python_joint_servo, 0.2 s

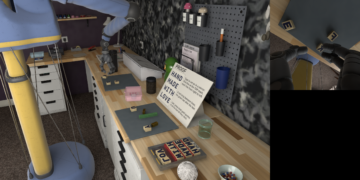R joints 74 7 -115 100 -67 -20 -111, 539 112 835, -1 -1 -100, 39 -92 0, 41, tips 0 -33 159, 15 31 161, -15 31 160. Torso joints 932. Base. Camera -36 -1573 1460, 41 82 -41, 89 -46 -4
arm.servo_j([1.284, 0.126, -2.000, 1.737, -1.163, -0.352, -1.945])
arm.gripper.move(0.041)
arm.move_thumb(0.000, -0.033, 0.159)
arm.move_index(0.015, 0.031, 0.161)
arm.move_middle(-0.015, 0.031, 0.160)
torso.move(0.932)
base.move(0.000, 0.000, 0.000)

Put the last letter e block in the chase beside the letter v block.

arm.servo_j([1.280, 0.018, -2.001, 1.632, -1.153, -0.316, -2.074])
arm.gripper.move(0.042)
arm.move_index(0.015, 0.032, 0.161)
arm.move_middle(-0.015, 0.032, 0.160)
